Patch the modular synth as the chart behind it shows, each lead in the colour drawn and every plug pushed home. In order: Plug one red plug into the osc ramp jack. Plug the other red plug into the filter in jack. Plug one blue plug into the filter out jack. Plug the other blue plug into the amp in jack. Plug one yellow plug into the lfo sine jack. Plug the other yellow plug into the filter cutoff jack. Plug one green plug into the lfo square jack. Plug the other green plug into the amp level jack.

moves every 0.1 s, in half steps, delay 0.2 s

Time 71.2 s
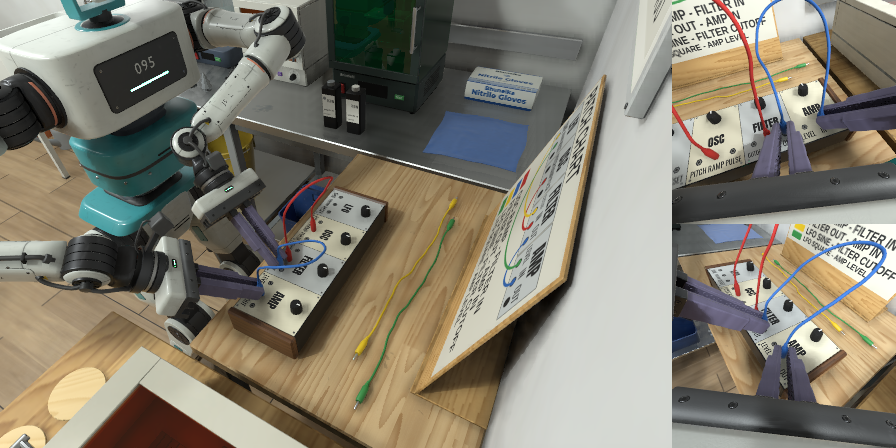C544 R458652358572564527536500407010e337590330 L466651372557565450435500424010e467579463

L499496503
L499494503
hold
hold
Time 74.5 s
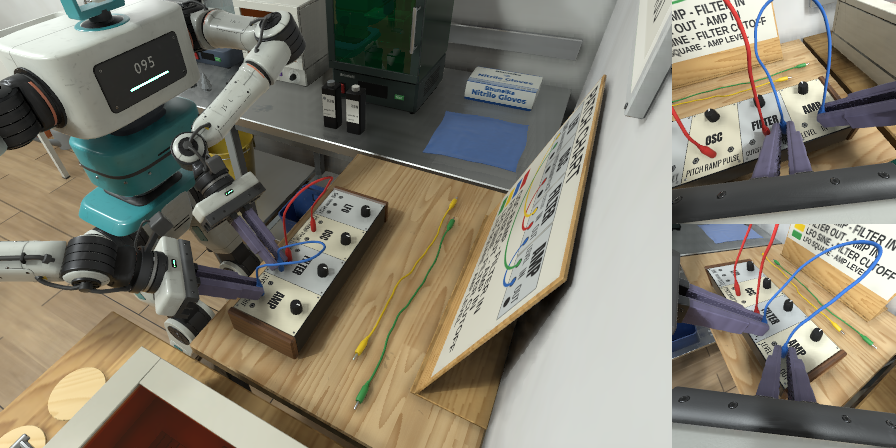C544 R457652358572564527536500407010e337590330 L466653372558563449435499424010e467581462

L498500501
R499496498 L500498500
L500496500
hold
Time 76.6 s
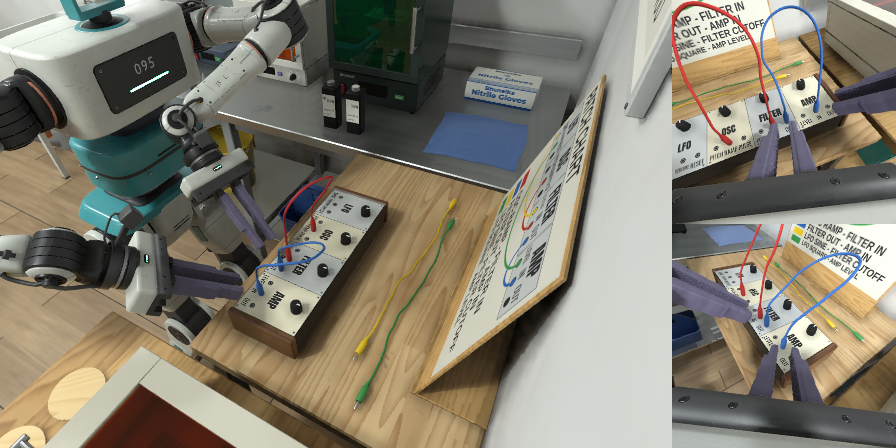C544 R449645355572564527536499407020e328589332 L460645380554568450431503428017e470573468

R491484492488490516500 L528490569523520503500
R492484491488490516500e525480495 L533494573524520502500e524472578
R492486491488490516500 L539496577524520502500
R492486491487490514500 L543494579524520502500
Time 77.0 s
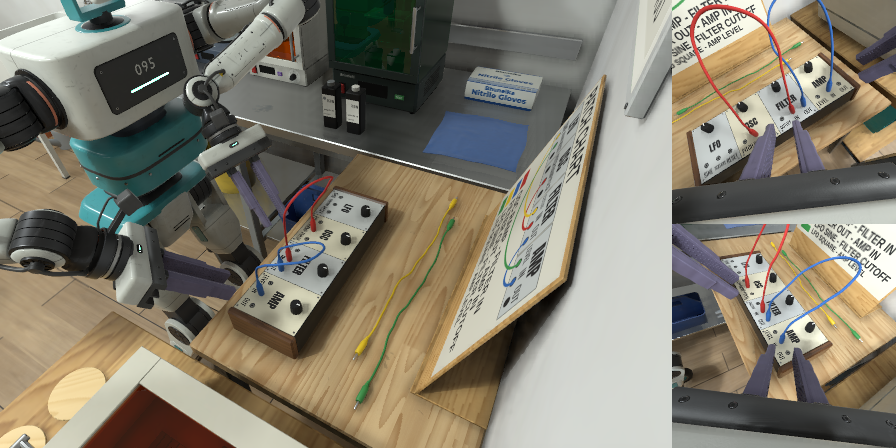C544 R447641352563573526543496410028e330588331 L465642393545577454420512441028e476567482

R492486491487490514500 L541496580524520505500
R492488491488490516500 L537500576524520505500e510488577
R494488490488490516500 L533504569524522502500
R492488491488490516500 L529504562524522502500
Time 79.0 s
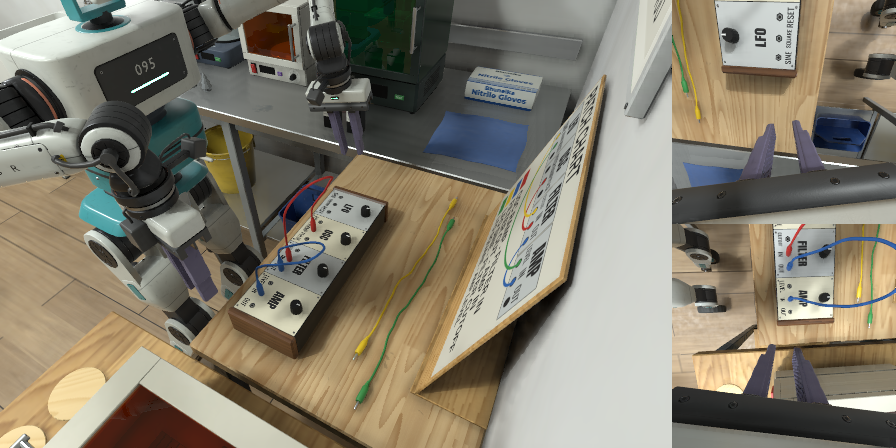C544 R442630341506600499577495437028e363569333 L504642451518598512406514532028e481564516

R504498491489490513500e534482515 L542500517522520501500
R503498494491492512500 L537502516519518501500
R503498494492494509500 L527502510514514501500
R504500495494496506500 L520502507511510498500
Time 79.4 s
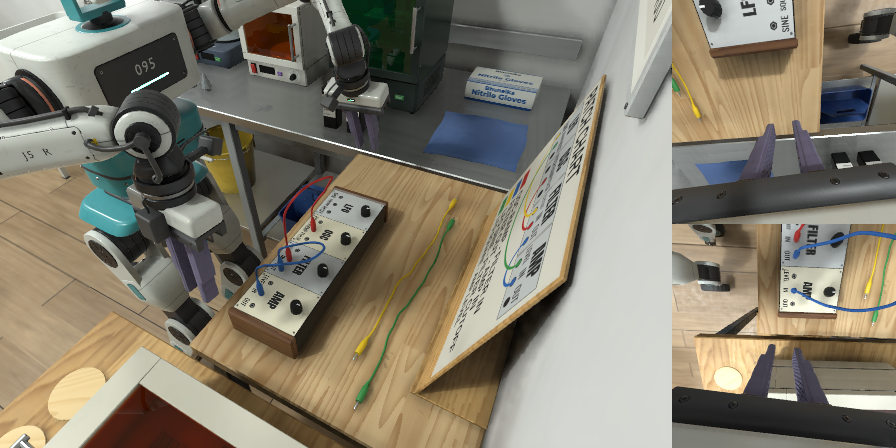C544 R442629339497600491582497442028e371566336 L512643455518596523411506546028e481565510

R502500496498498504500 L511502503
hold
L500500500500500500500
hold
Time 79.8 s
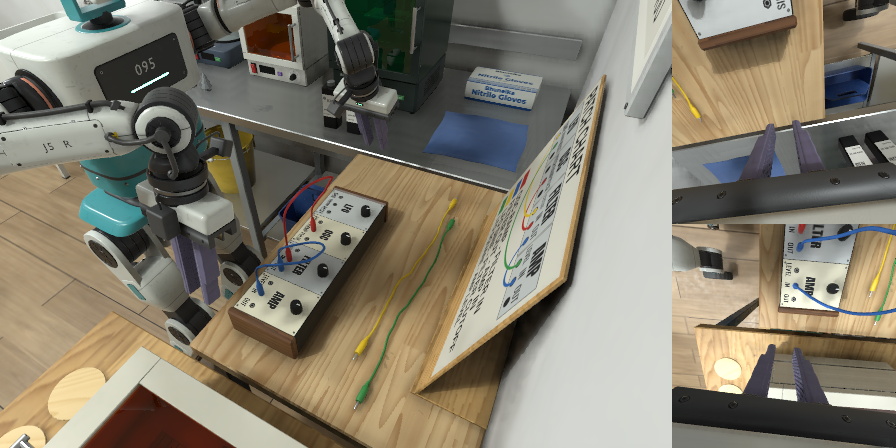C544 R443629338491599486584500446028e375564338 L518643457520593531416500555028e481566507

hold
B501500500
B508500500
B521500500
B535500500
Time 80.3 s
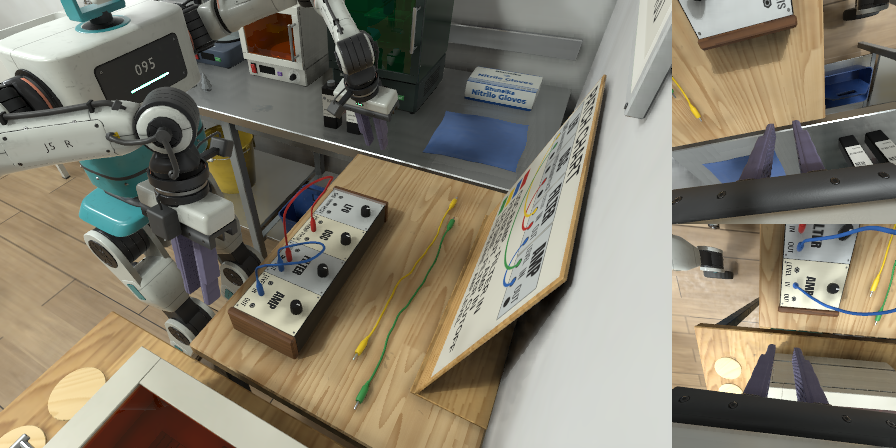C544 R443628338491599485584500446028e375564338 L518643457520593531416500555028e482566507

B547500500
B555500500
B559500500
B559500500
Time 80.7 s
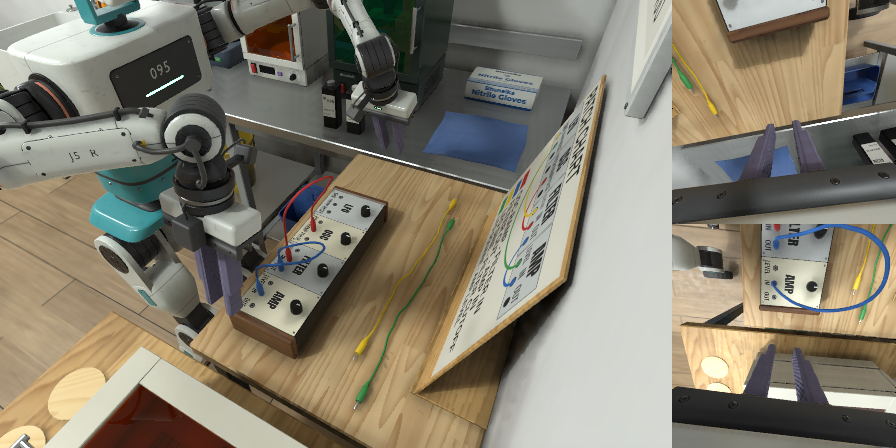C544 R455628332491599485584499446028e387564331 L530643451521593531416500555028e493566500

B555500500
B548500500
B537500500
B523500499
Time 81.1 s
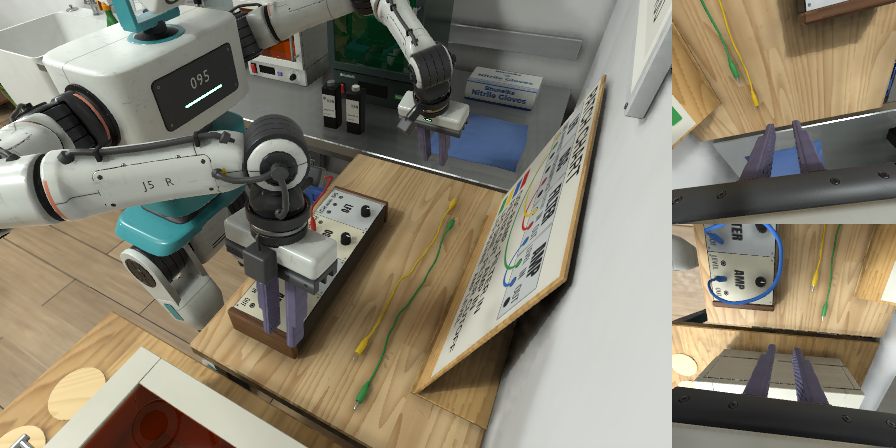C544 R478629319491599486584500446028e409564319 L552643438520593531416500555028e516566488

B509500499
hold
hold
hold
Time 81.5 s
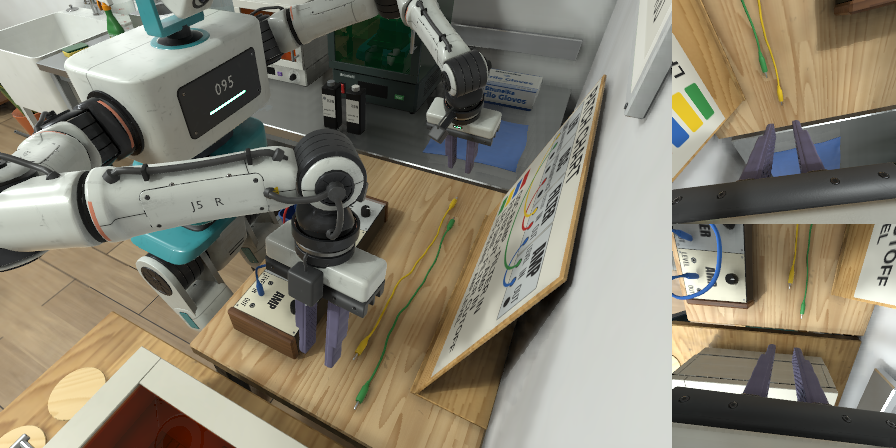C544 R488629313491599486584500446028e419564313 L562643432520593531416500555028e526566482

hold
hold
hold
L499508498503500498500
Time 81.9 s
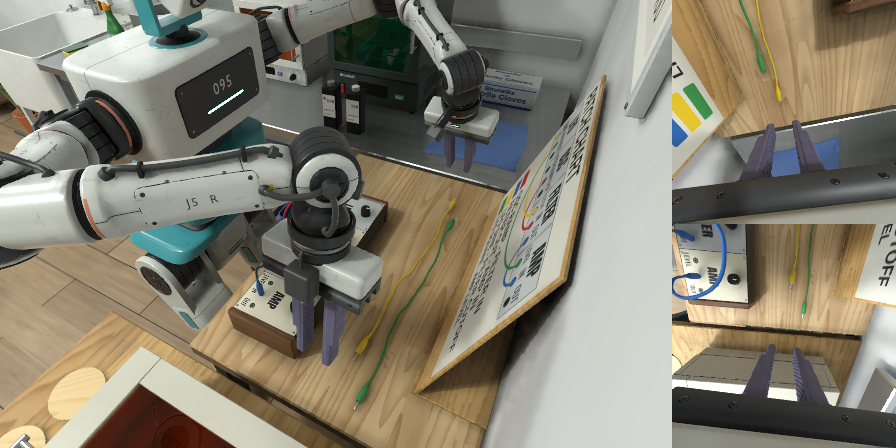C544 R487628314491599486584500446028e418564313 L562643433520593531416500555028e525566482

L500518496507500496500
L500526496510500494500
L500530496511500491500
L499534494513500490500
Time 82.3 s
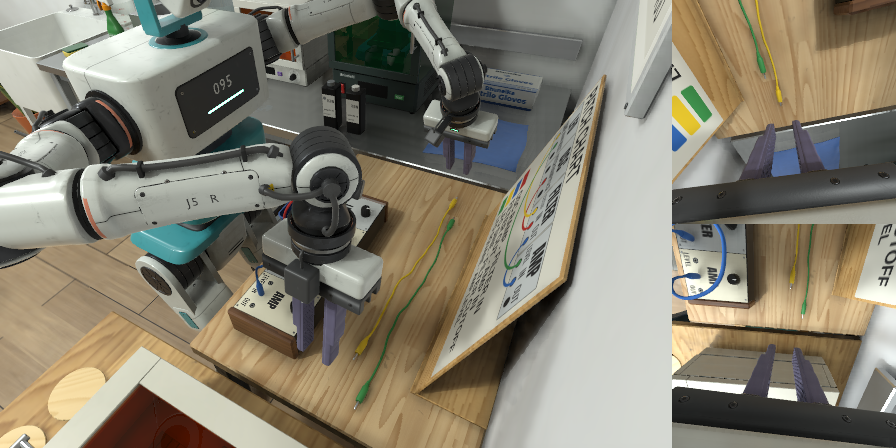C544 R487628314491599485584500446028e419564313 L562645432522592533416500555028e525567480

L501534495513500490500
L502534496513500490500
L503534498513500490500
L501536502514500492500
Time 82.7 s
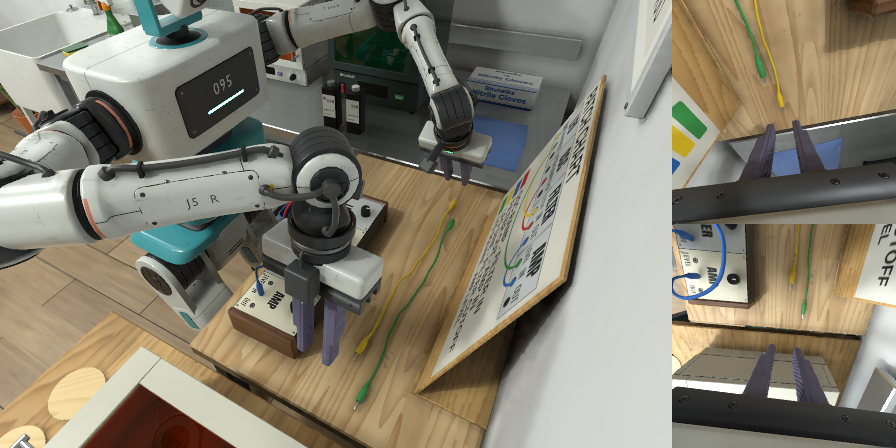C544 R487628314491599485584500446028e419564313 L562652431527587542416500555028e525571472

L501534502512500493500
L500536504509500492500e495518471
L500536504508500493500
L500532500505502497500
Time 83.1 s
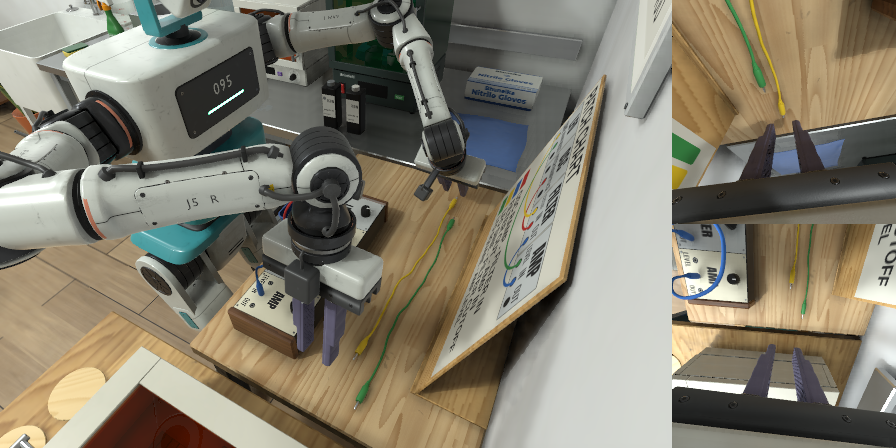C544 R487628314491599485584500446028e419564313 L562659431532581550416500555028e525576465

L502528499
L502522499
L500516500
L499510498
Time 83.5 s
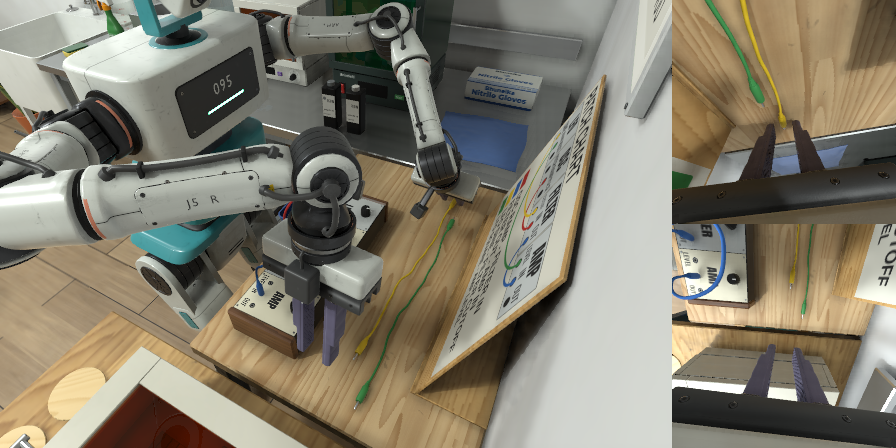C544 R487628314491599485584500446028e419564313 L562667432535577554417500555028e524580461

hold
hold
L500502496
L498502492500500500472
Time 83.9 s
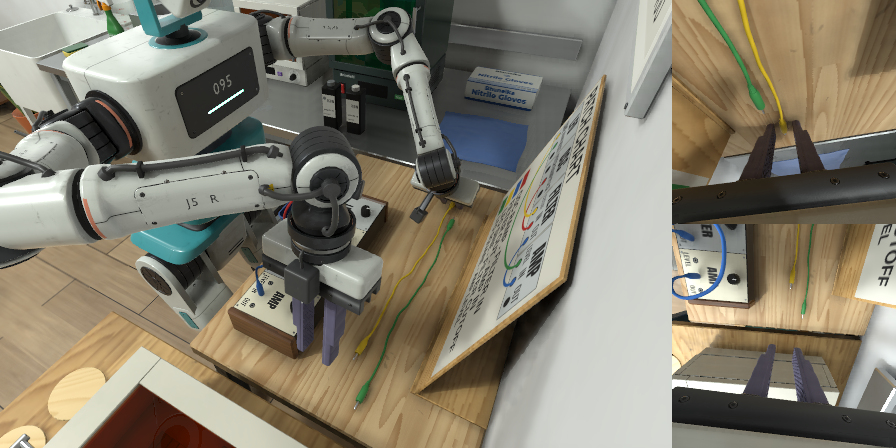C544 R487628314491599485584500446028e419564313 L562669432535577554416500555028e524582460

hold
hold
hold
L499502498498500501500
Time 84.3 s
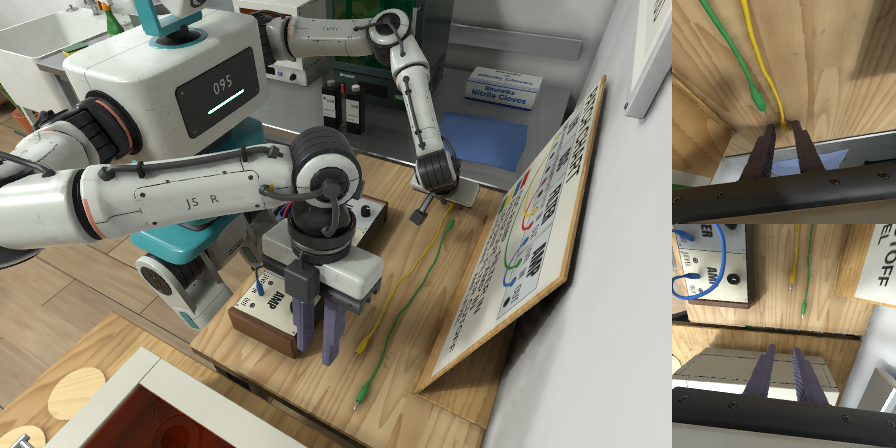C544 R487628314491599485584500446028e419564313 L562669431535576554416500555028e524582459

hold
hold
hold
hold
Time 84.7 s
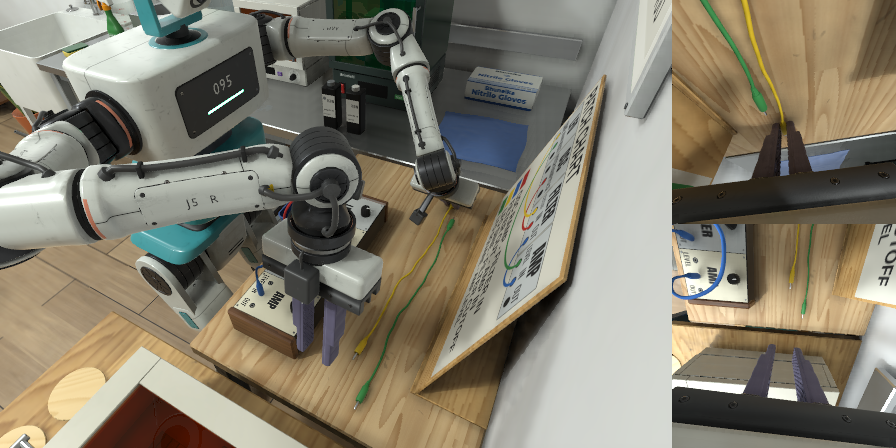C544 R487628314491599485584500446028e419564313 L562669430535577554416500555010e524582459

hold
R505504501498500501500 L497486499
R509506504497500502500 L495470496
R512510505495500503500 L494460494497498499500
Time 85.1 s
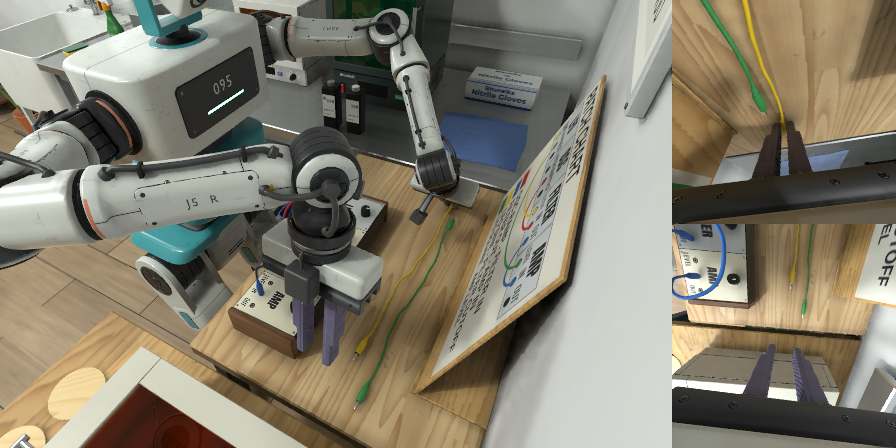C544 R487628314491599485584500446028e419564313 L562669430535577554416500555010e524582459

R513512506495500503500 L492462493494498501500
R516514507493500504500 L490470490487496505500
R517512509493500504500 L487480489479492508500
R515512510493500504500 L490482490476490507500e507476540
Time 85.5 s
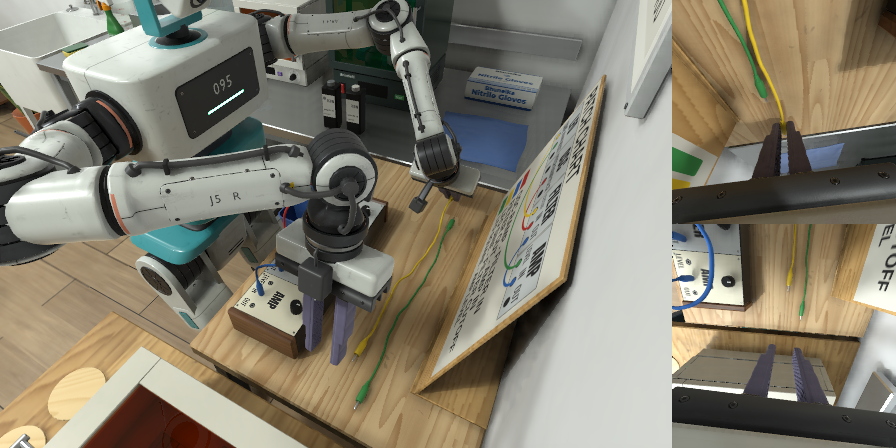C544 R490631315489598482584500446028e423565315 L560661429534579551416502554010e524577461

R513514506493500504500 L491482489474490508500
R511514507493500504500 L491482489475492505500
R512514509495500503500 L491486489475492505500
R513512511495500503500 L491486489474492508500
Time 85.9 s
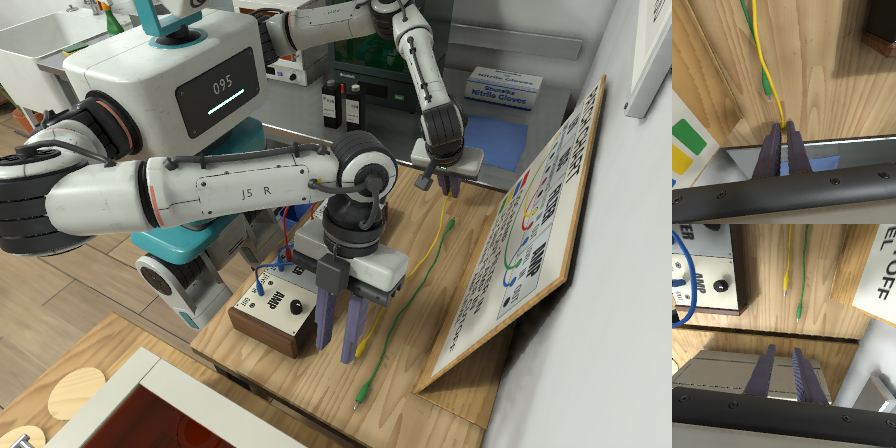C544 R493634317485596477584500446028e428565318 L558657426527589538412507547010e525573470

R514512508493500504500 L491486489474492508500
R512514509493500504500 L491488489476492507500
R509514508493500504500 L491486489476490507500
R509512508493500504500 L489484488476490507500
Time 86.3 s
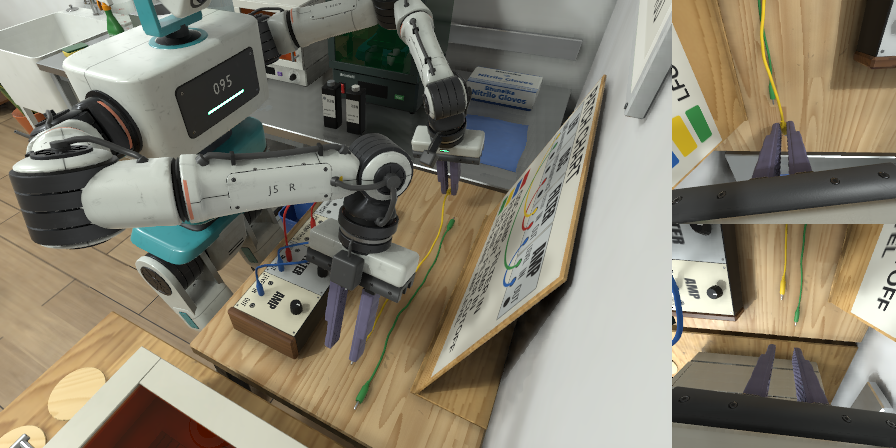C544 R496636319482594472584500446028e434566321 L556654424521595521409511540010e527571480

R511512512493500504500 L490486490474492508500e498496545
R510512513494500506500e522500518 L491488489474492508500
R509512511496500505500 L490488487476492507500
R509512511495500503500 L490486487475492505500
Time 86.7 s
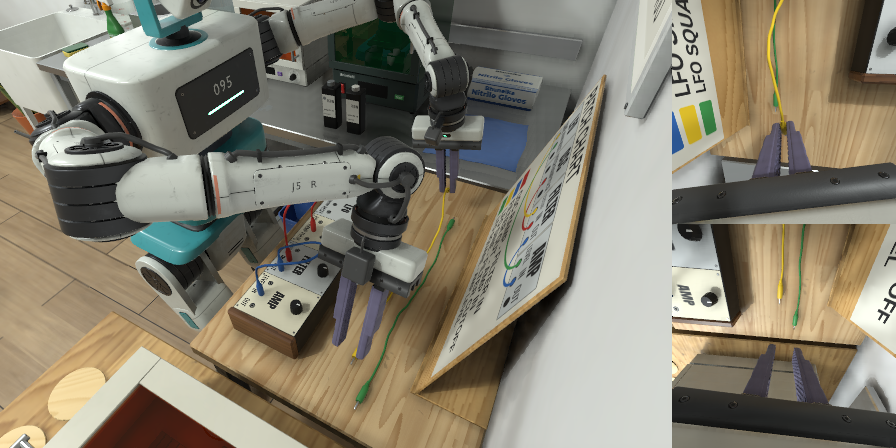C544 R498639321479592467584500446028e439567324 L554651422515599504406513532010e527571489

R508514509493500504500 L491488489474492508500
R509512511493500504500 L491488489474492508500
R507514512493498504500 L490490490476492507500
R507514512493498504500 L492490491475492505500
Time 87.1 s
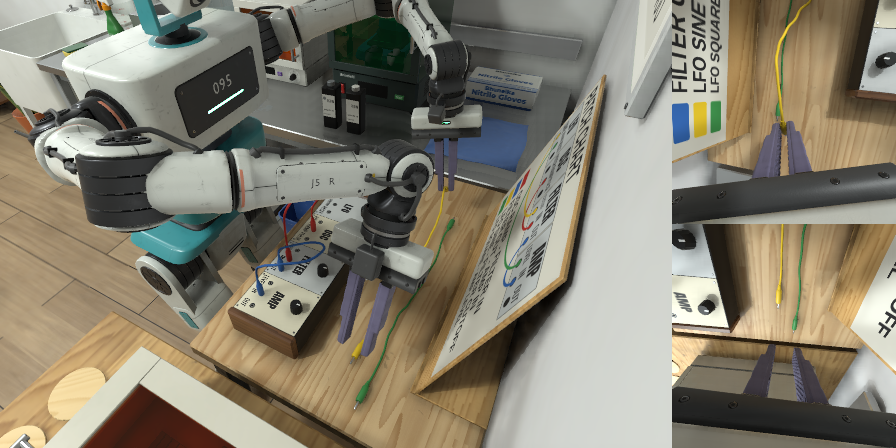C544 R500642323476590463584500446028e444568328 L552648419511598487404514523010e526571499

R509514511493500504500 L492490491476492507500
R508512514493500504500 L492490491474492508500
R505512516493500504500 L493490492474492508500
R505512516493500504500 L493492492476490507500
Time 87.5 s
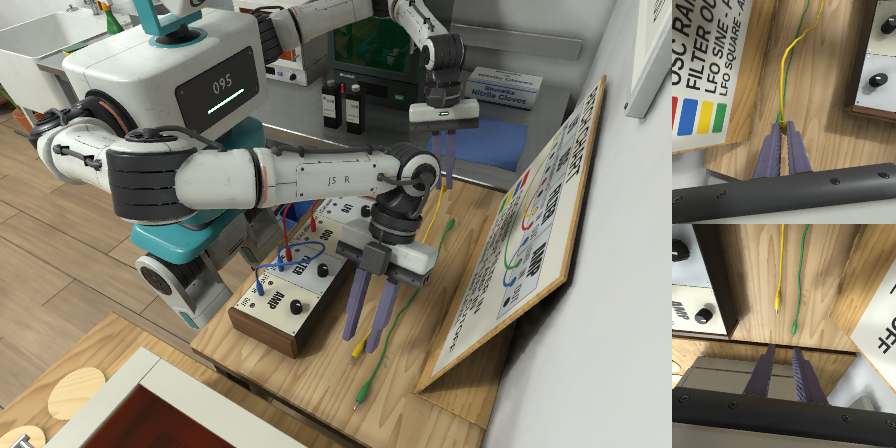C544 R501645326474587459584500446028e448570331 L550645417508595469402513514010e525575508

R505512516493500504500 L492490491475490505500
R505512516493500504500 L492492491473492506500
R504512514493500504500 L493494492474492508500
R506514515493500504500 L497492490476492507500
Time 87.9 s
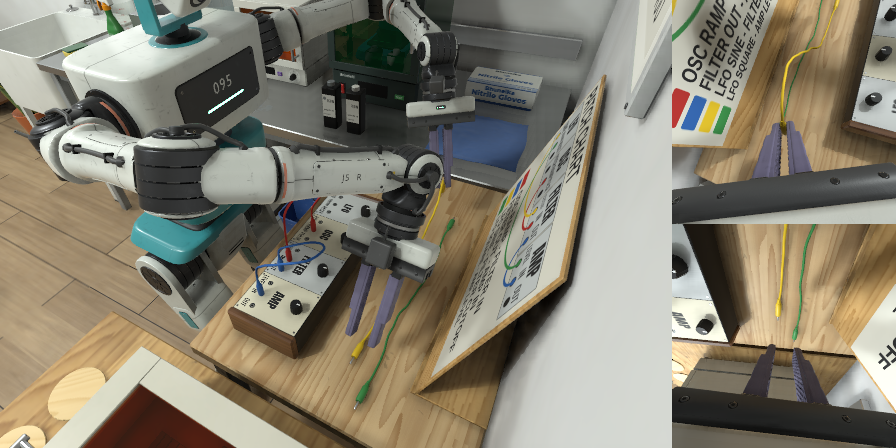C544 R502647329471584455584500446028e453572336 L549644415507589455401511506010e522579517

R506514515495500503500 L498492492475492505500
R505514516495500503500 L496492493473492506500
R502512515494500506500 L496492493474492508500
R502512515494500506500 L495494496478492506500
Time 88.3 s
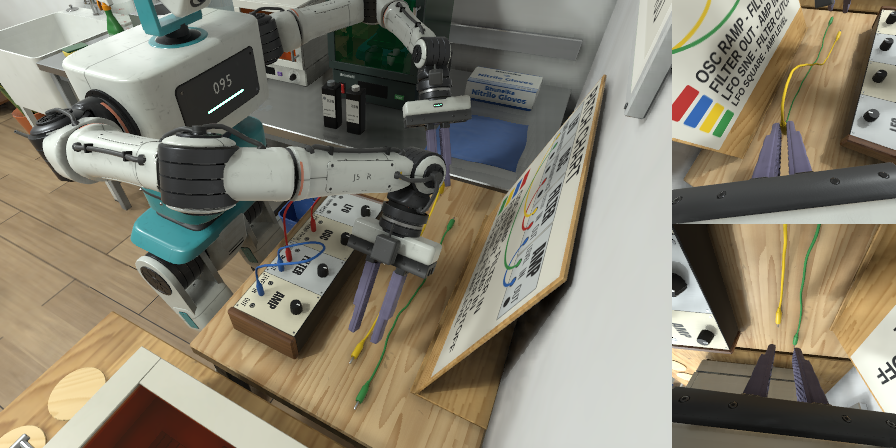C544 R503650332469581451584500446028e457575340 L548642413506579439400507498010e519583525

R503510512495500503500 L495496496480494505500
R502508511497500502500 L496496498484496505500
R502504508497500502500 L499498498489496502500
L501498497494498501500
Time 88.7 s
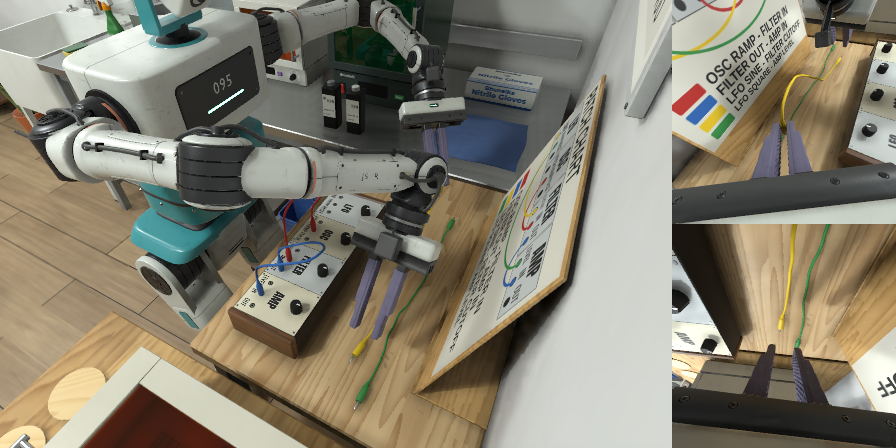C544 R504653336466578447584500446028e460578345 L547641412507568427400502492010e516587531

L500500500
hold
hold
R500500500
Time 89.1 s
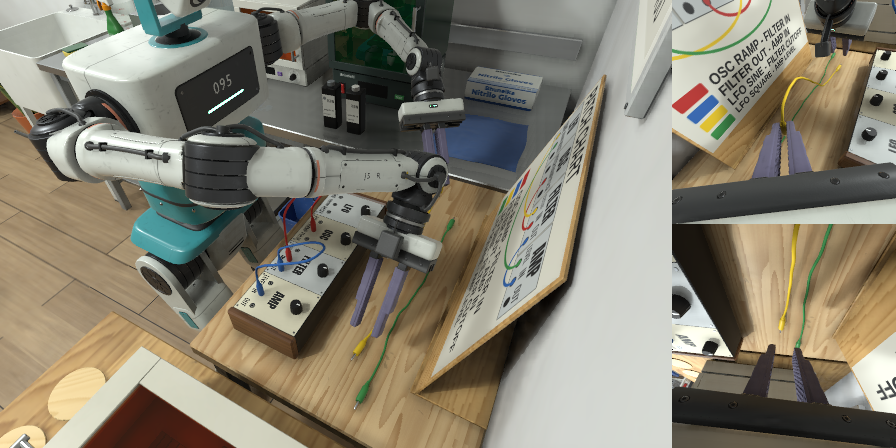C544 R504653337465577446584500446028e461578346 L547640412507564423400500490010e514588533

hold
L497500499
R498500501
hold
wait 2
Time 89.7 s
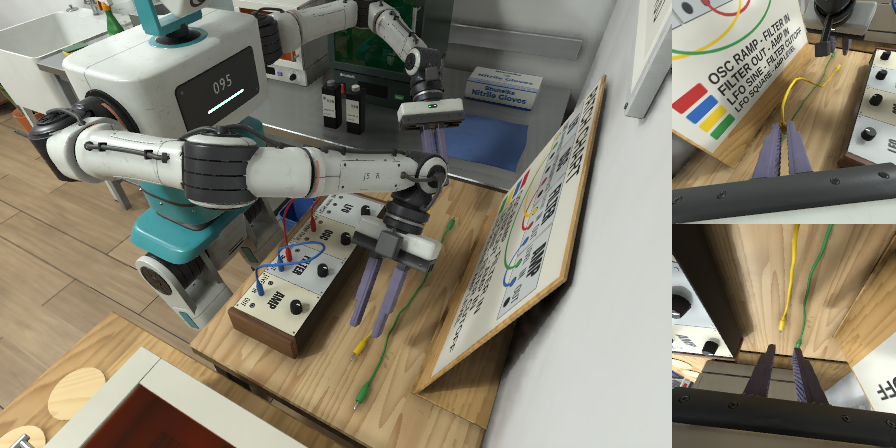C544 R504653337465577446584500446028e461578346 L547640412507564423400500490010e514588533

R497508502
R494514501
R492522502e501504502
R494528501500502500500 Le500496500
R494530501 L498500501
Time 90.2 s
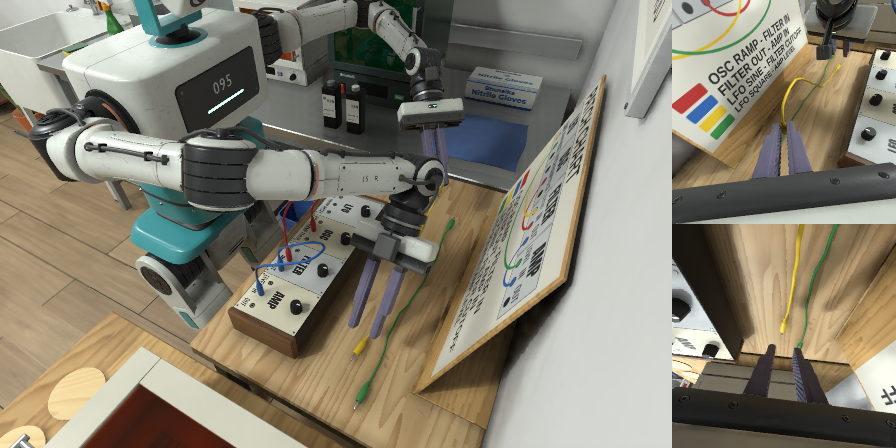C544 R503655337465577446584500446028e461579346 L547640412507564423400500490010e514588533

R494530501500502500500
R494532501500502500500
R498528501
R500526500
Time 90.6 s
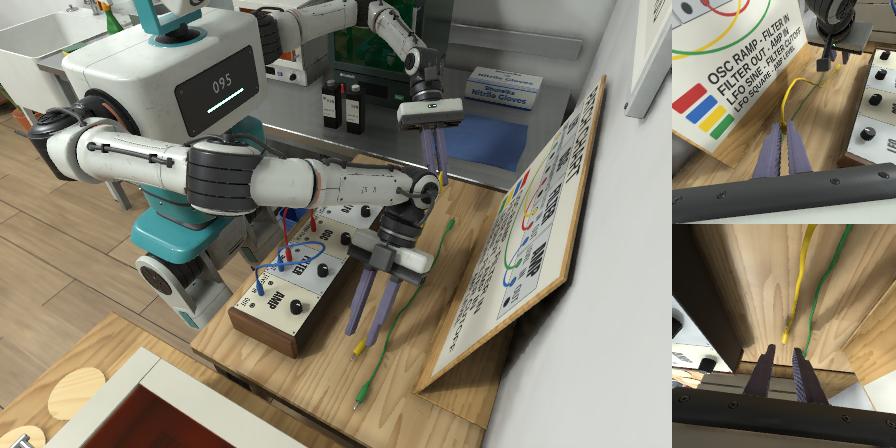C544 R501662337464577446583500445028e461581346 L546640412507564423400500490010e514588533

R500522500
R500520500
R500514500
R500506500
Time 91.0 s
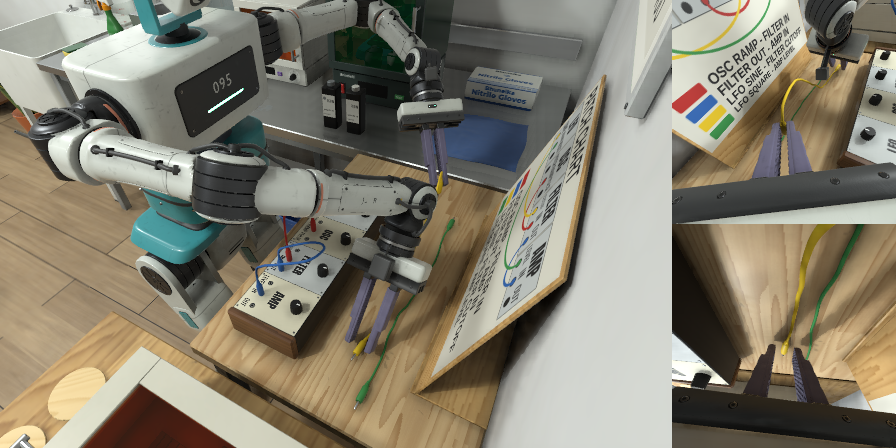C544 R501667337464577447583500445028e462585347 L547640412507564423400500490010e514588533

hold
hold
R500502500500500500472
hold
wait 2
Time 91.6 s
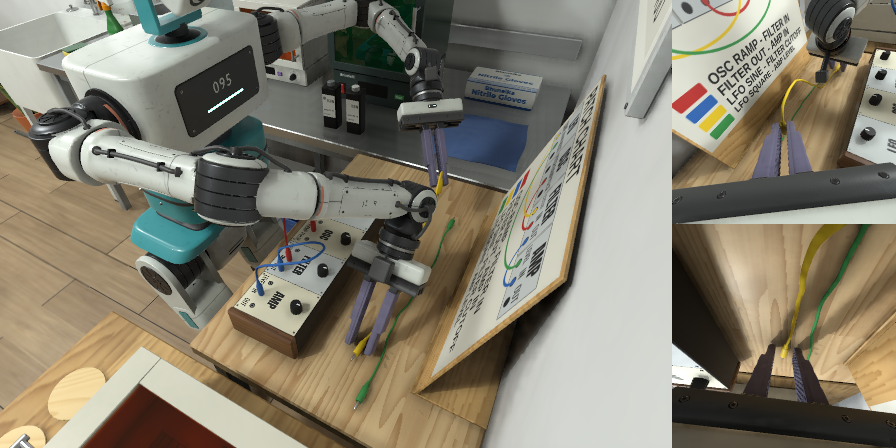C544 R501669337464577446583500445028e462586347 L547640412507564423400500490010e514588533

hold
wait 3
R503488501 L499494498500498500500
R504472502502502499500 L496488498
R506456506504502495500 L494480497500498500500
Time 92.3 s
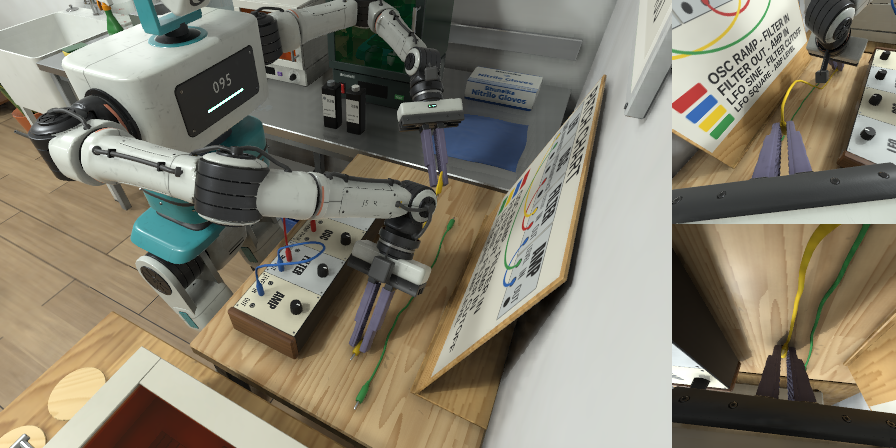C544 R501669337464576446583500444010e462586347 L547640412507564423400500490010e514588533

R508446507507504492500 L493474495500498500500
R510442510508508486500 L493474495500498500500
R511444512511510480500 L493476495500498500500
R510446513515510478500e469454470 L492476493500496500500
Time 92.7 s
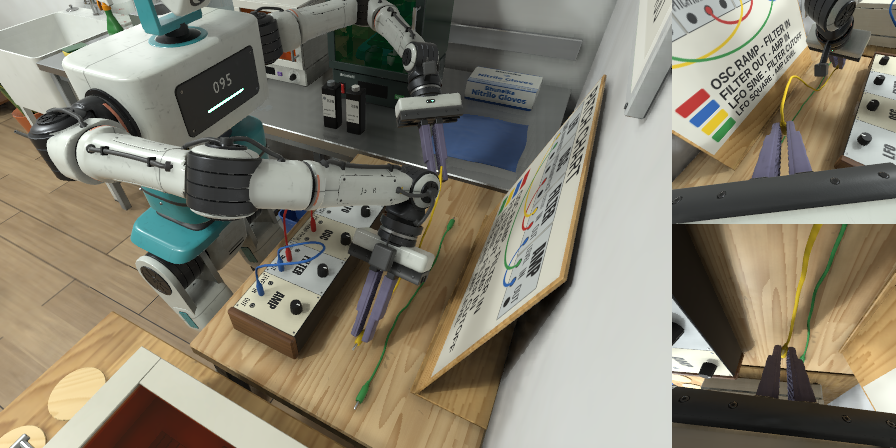C544 R503660339467579449582498443010e460581345 L545636411509564424401500488010e514587533

R509448511515512478500 L491476492e501486497
R510446510515512478500 L489474493500498500500
R512444509515512478500 L490472494500498500500
R512450509515510478500 L490476494500498500500
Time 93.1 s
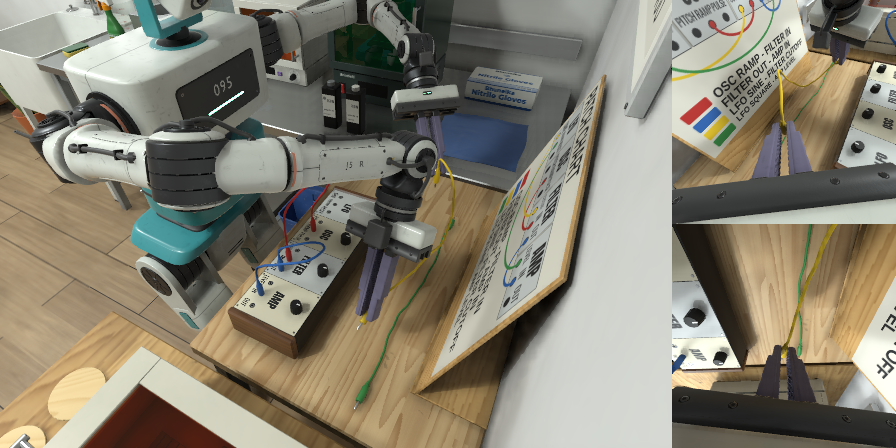C544 R505648341476588459577491436010e454571338 L544631410510564424401500486010e514585533

R512452509515510478500 L492474493500498500500
R512452509515512478500 L493474495500498500500
R512454509515512478500 L493474495500498500500
R513456511515510478500 L491474496500496500500
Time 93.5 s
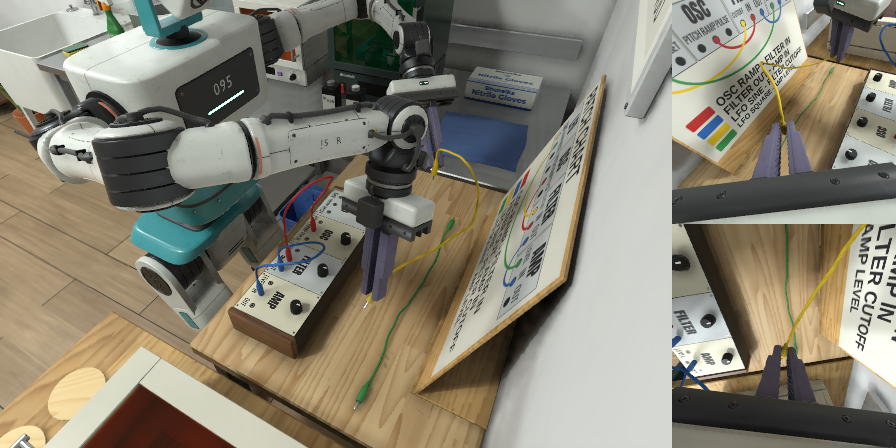C544 R508637343490595471569486429010e446565332 L542625408512564424401500485010e514583532

R513460511515510478500 L491474496
R513462511515510478500e466484481 L491476496500498500500
R513462511515510478500 L493476495500498500500
R510462513515512478500 L492476493
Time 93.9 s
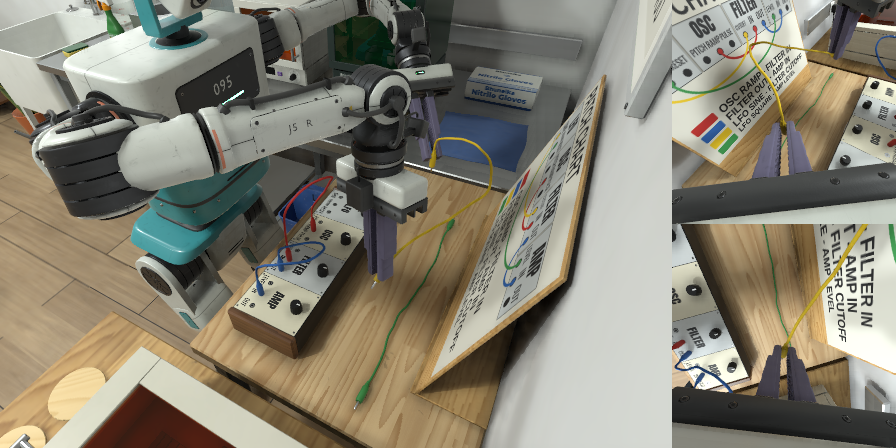C544 R510627345505598483560483422010e439562326 L540620407514564424402500482010e514581532

R508462514515512478500 L492474493500498500500
R505462516515510478500 L493474495500496500500
R502462520514510476500 L493476495
R501464518514510476500 L490476494500498500500
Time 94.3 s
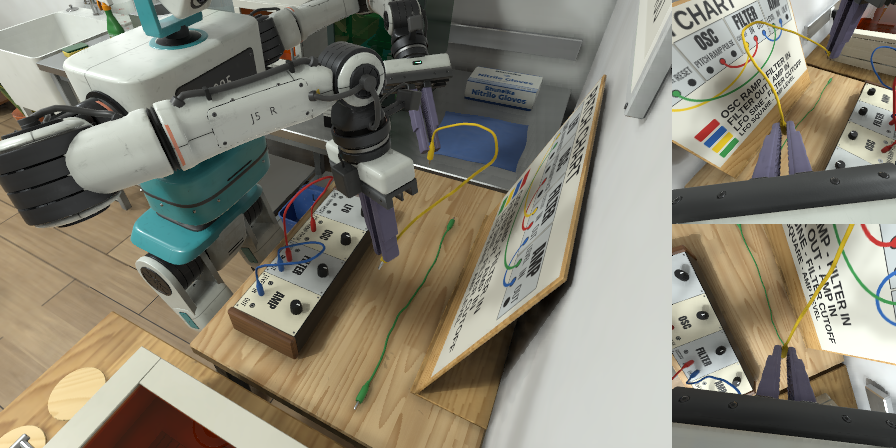C544 R513619348520598492550483415010e431560321 L538614406515564425402500481010e515579531

R501466518515510478500 L490476494500496500500
R501468518515510478500 L492476493
R502470520515510478500 L493476495500498500500
R500470521515510478500 L494476494500498500500
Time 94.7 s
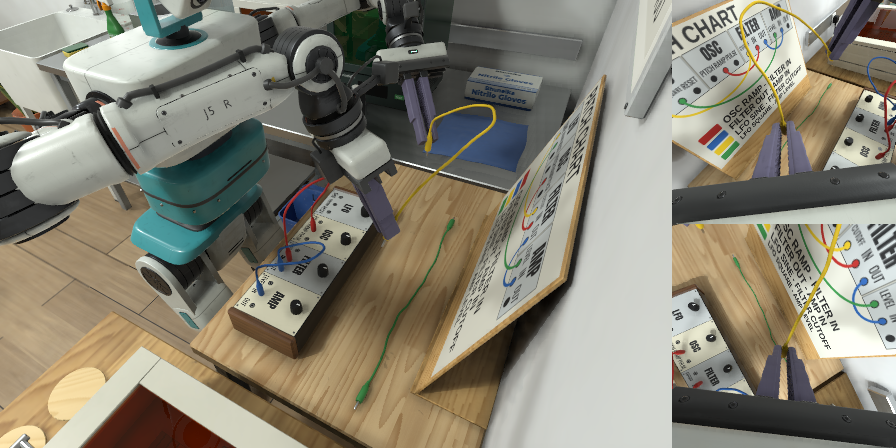C544 R513611352537593500540484410010e423560317 L536609405517564425402500478010e515576530

R498468520515510478500 L494476494500498500500e500482493
R496470521515510478500 L493476495500496500500
R494470522515510478500 L488474495
R492472523515510478500e462502490 L488474495500498500500
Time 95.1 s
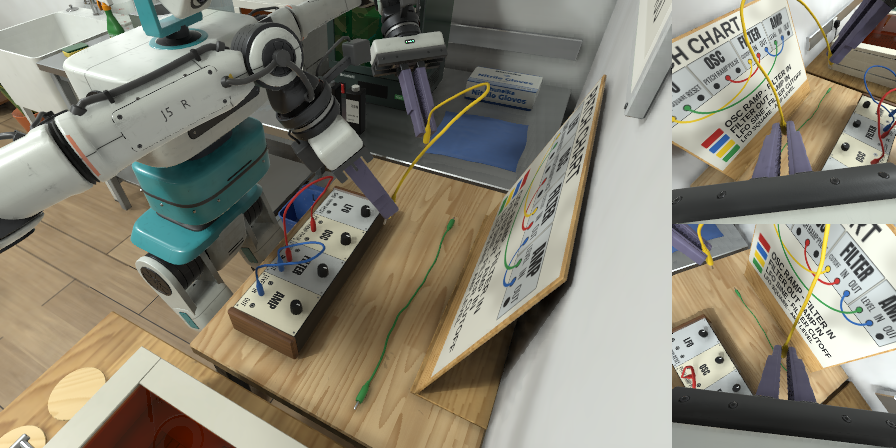C544 R513604356553585506531488406010e415562313 L535604404518564425403500477010e516574528

R491472521515510478500 L490474494500498500500
R491476521513510479500 L493474495
R493480520511508482500 L493478495500498500500
R495486515508506486500 L494484497
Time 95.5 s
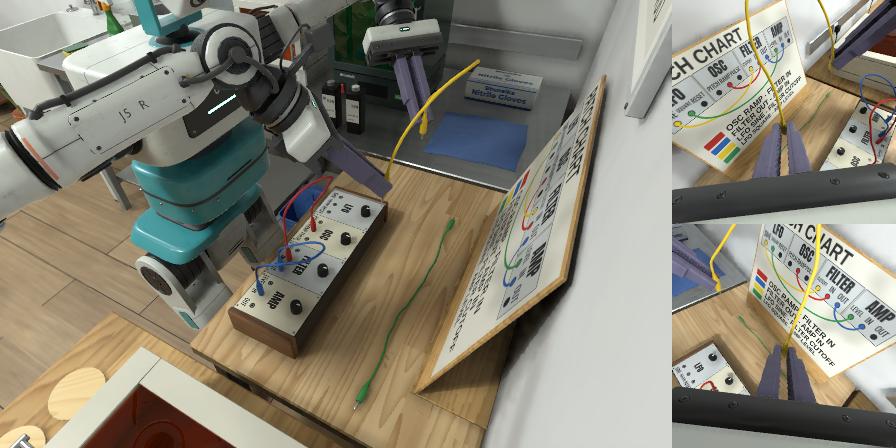C544 R511598361565575510522494403010e406563310 L533599403519564426403500475010e516570526

R496490509507504489500 L496488498
R499494505
L500498500
hold
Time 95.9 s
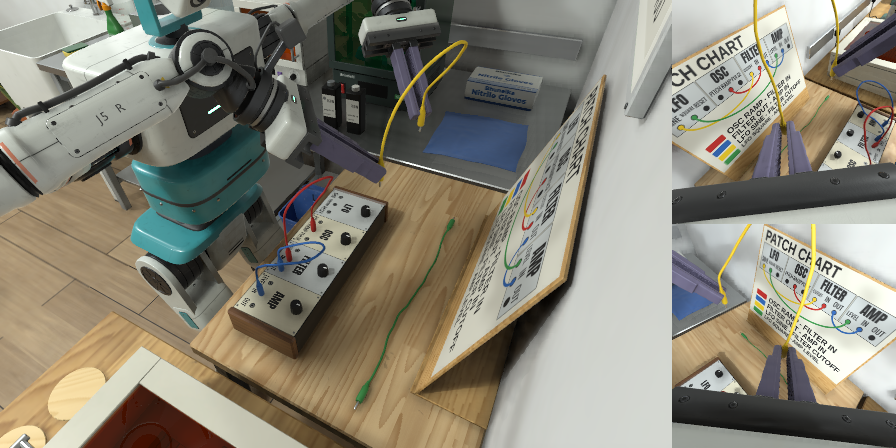C544 R510594365575565512516499401010e402565309 L531594402520564426404500473010e516568525

hold
hold
R500500500500502500500 L500500500500498500500 B497500500
B489500500
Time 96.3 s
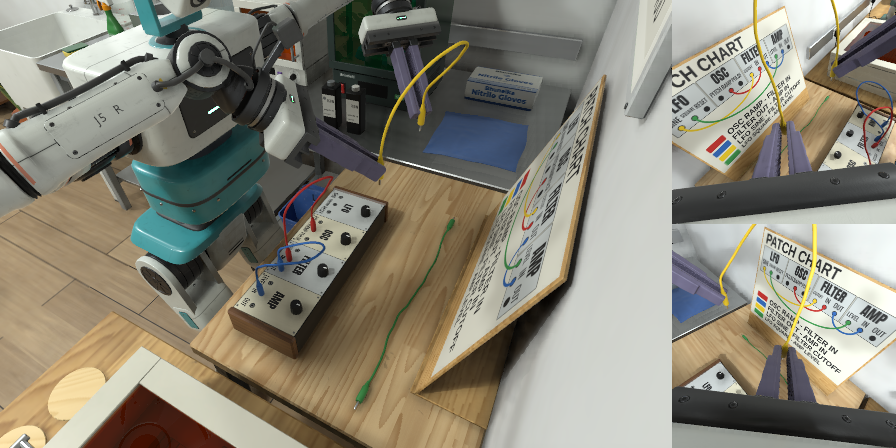C544 R510594365576564512516500401010e402565309 L531594402520564426404500473010e516568525

B475500501
B461500501
L495496503499500498500 B450500501
B444500501
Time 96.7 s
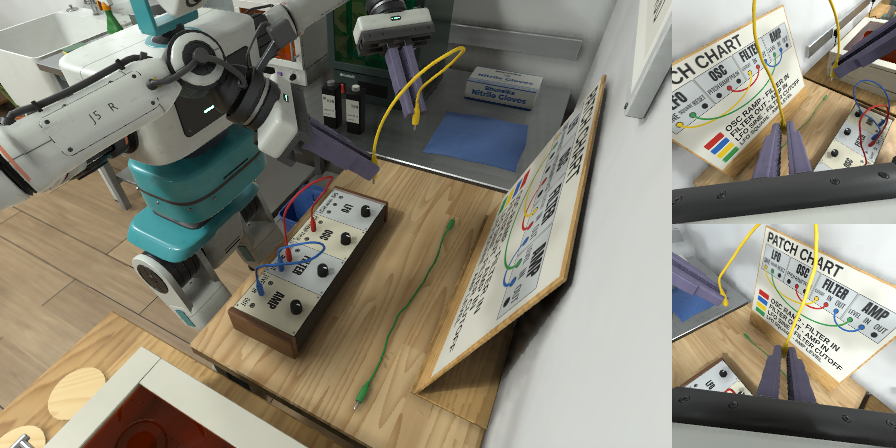C544 R506594367576564512515500401010e398564312 L527595404521565426404500473010e512568528

B441500501
B442500501
B447500501
B456500501
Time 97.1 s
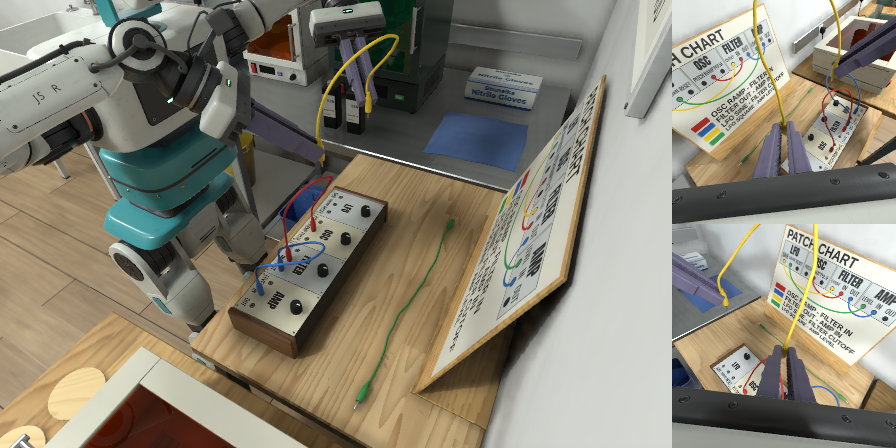C544 R488594377576564512515500401010e378564323 L509594415521564426404500472010e491568539

B467500501
B481500501
hold
R503504498
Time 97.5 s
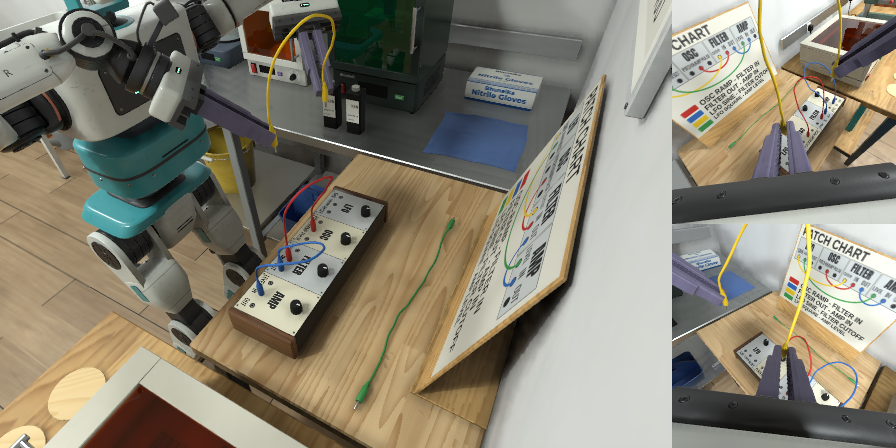C544 R469594389576564512516500401010e361564333 L490594426522564426404500472010e473568550

hold
hold
hold
hold
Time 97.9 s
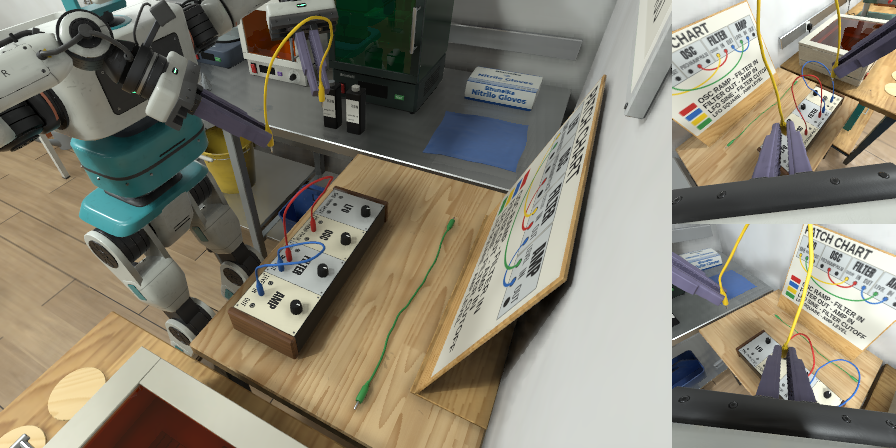C544 R467594390576564512516500401010e360565333 L488594427522564426404500472010e472568550

hold
hold
hold
hold
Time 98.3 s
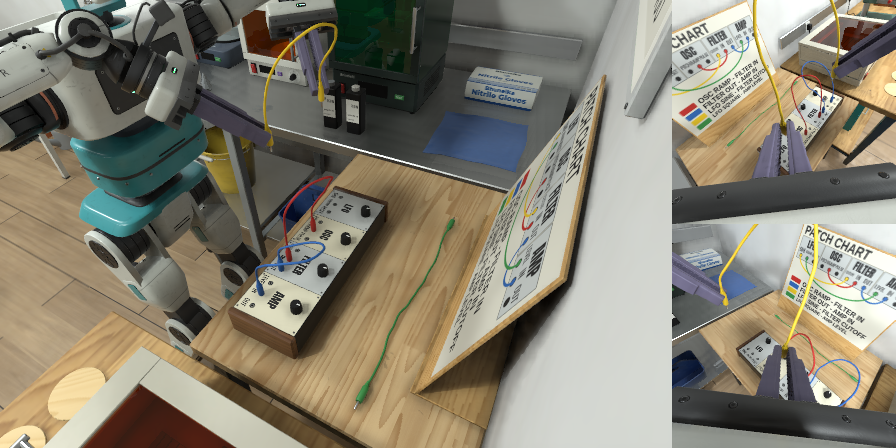C544 R467594390576564512516500401010e360564333 L488594427522564426404500472010e472568550

hold
R500512500500504500500 L500512500
R500526500500508500500 L500526500
R501542502500512500500 L500538500
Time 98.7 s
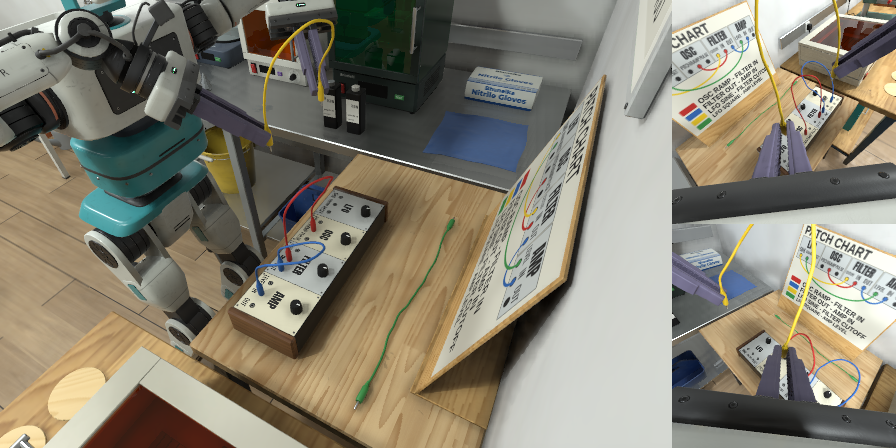C544 R467594390576564512516500401010e360564333 L488594427522564426404500472010e472568550

R500552500500514500500 L500548500
R500556500500516500500 L501552502
R499554498500516500500 L502552503
R497554499498516501500e524504502 L501552502
